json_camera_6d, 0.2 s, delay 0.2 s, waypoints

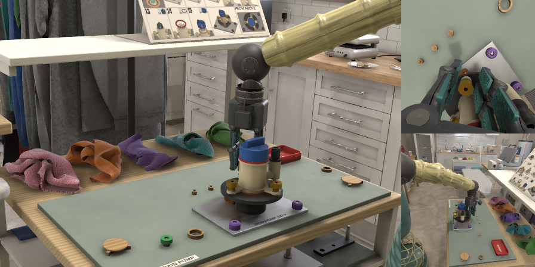R 103 65 1243, -4 95 30, 94 13 -31, 32. Camera 533, 3 -95 -30
{"arm": {"position": [0.103, 0.065, 1.243], "rotation": [0.338, -0.266, 0.903, 0.940, 0.134, -0.312], "gripper": 0.032}}

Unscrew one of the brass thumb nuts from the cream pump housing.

{"arm": {"position": [0.106, 0.065, 1.241], "rotation": [0.511, -0.235, 0.827, 0.859, 0.183, -0.479], "gripper": 0.016}}
